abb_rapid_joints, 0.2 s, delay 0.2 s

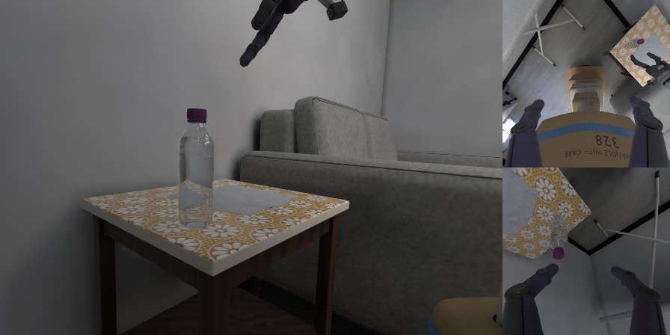R joints 93 73 -126 138 -26 -42 34, 352 -298 786, 54 21 -81, -9 98 20, 81, tips 0 -51 146, 0 46 147. L joints 162 -12 -113 80 -56 73 -78, 284 -10 1131, 0 0 -100, 0 -100 0, 126, tips 0 75 146, 0 -74 147. Torso joints 422. Camera 386 98 650, -9 -99 -11, -100 9 3
T_ROB_R: MoveAbsJ [93.4,73.4,-126.2,137.6,-25.7,-41.5,34.4], vmax, fine, tool0;
T_ROB_R: g_MoveTo 81.1;
T_ROB_R: Set_thumb [0.0,-51.4,146.3];
T_ROB_R: Set_index [0.0,46.3,147.1];
T_ROB_L: MoveAbsJ [162.0,-12.3,-112.7,80.2,-56.1,72.8,-77.9], vmax, fine, tool0;
T_ROB_L: g_MoveTo 126.1;
T_ROB_L: Set_thumb [0.0,74.6,146.0];
T_ROB_L: Set_index [0.0,-74.0,146.5];
Set_torso [422.1];

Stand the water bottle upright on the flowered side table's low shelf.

T_ROB_R: MoveAbsJ [51.9,68.4,-121.7,129.4,43.9,-49.5,-23.3], vmax, fine, tool0;
T_ROB_R: g_MoveTo 95.6;
T_ROB_R: Set_thumb [0.0,-56.4,145.6];
T_ROB_R: Set_index [0.0,55.9,146.2];
T_ROB_L: MoveAbsJ [162.0,-12.4,-112.8,80.0,-56.2,72.9,-78.1], vmax, fine, tool0;
